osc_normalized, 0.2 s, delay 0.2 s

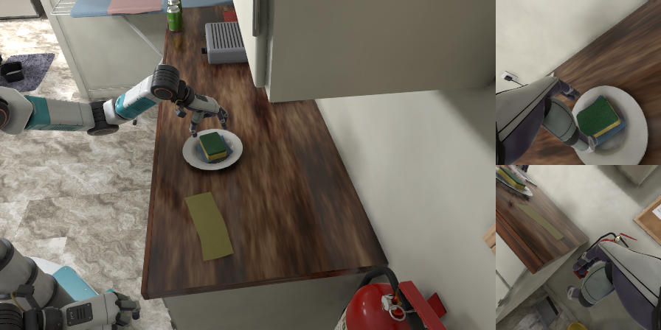R 541 122 68, 15 27 -95, 45 84 31, 32, tips 15 24 122, 23 71 123, 6 71 123, -9 32 78, -18 32 70. L 306 651 100, -2 1 -100, -46 -89 0, 84, tips 15 2 122, 24 -96 121, 6 -97 123, -9 -31 78, -18 -32 70. Camera 897 81 785, -42 55 -72, 79 61 0

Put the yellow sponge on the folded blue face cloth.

[0.000, 0.000, 0.000, 0.000, 0.000, 0.000, 0.31, 0.000, 0.000, 0.000, 0.000, 0.000, 0.000, 0.000, 0.000, 0.000, 0.000, 0.000, 0.000, 0.000, 0.000, 0.000, -0.094, -0.216, 0.113, 0.012, -0.014, -0.110, -0.80, 0.000, 0.000, 0.000, 0.000, 0.000, 0.000, 0.000, 0.000, 0.000, 0.000, 0.000, 0.000, 0.000, 0.000, 0.000]
